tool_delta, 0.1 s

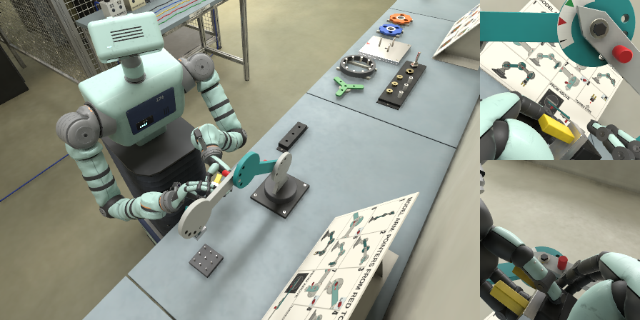R -120 687 488, 99 12 -11, 11 -98 -14, 57, tips 12 4 105, 18 74 106, 3 74 105. L -113 685 499, -32 8 -94, -94 -14 31, 21, tips 14 -22 104, 18 -55 105, 4 -55 105. Base. Camera 831, -5 75 66, 100 6 0

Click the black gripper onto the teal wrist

R502500500504500500491t501505500i500496500m500495500 L500500500500500500485t501484495i499511497m500506498 B500500500
